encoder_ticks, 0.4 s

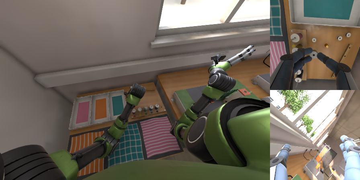R joints 48 13 136 15 -71 30, 463 -637 487, 49 -79 36, -69 -10 72, 126, tips 0 -75 146, 12 74 147, -12 74 147. L joints -44 15 111 -27 -94 -145, 464 -81 133, 1 0 -100, 100 1 1, 11, tips 0 13 144, 12 -15 146, -12 -14 146. Torso joints 599. Base. Head -10 55. Camera 104 -15 791, 56 -10 -82, -17 -98 0
2591,2202,3598,2215,1237,2384,126,0,-75,146,12,74,147,-12,74,147,1546,2218,3314,1741,975,395,11,0,13,144,12,-15,146,-12,-14,146,599,0,0,2048,1934,2674

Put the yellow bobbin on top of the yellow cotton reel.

2590,2202,3597,2215,1236,2384,126,0,-75,146,12,74,147,-12,74,147,1453,2183,3359,1697,927,454,0,0,10,143,12,-9,144,-12,-11,145,599,0,0,2048,1935,2674
